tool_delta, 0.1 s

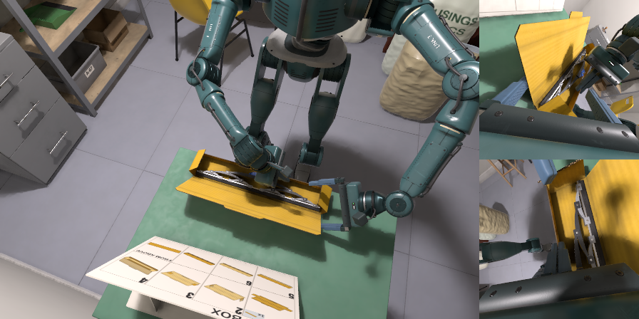R 110 843 408, 55 84 3, -32 24 -92, 1. L 184 804 303, -84 50 19, -11 -50 86, 110. Base. Camera 871, -3 87 49, 100 4 0

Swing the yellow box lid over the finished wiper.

R498501502500500500499 L497505498499500504499 B500500500
